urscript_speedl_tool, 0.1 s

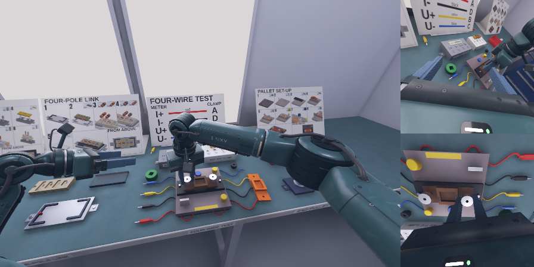R -46 389 342, 0 100 0, -92 0 -40, 25. L -242 293 342, 67 40 62, 74 -28 -62, 110. Base. Camera 458, 0 51 86, 100 0 0

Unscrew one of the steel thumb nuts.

speedl(in_tool([0.000, 0.000, 0.000, 0.02, -0.02, 0.03]), a=5) # right
rq_move(254) # right
speedl(in_tool([0.000, 0.000, 0.000, 0.00, 0.00, 0.00]), a=5) # left
rq_move(0) # left
set_base([0.000, 0.000, 0.00])
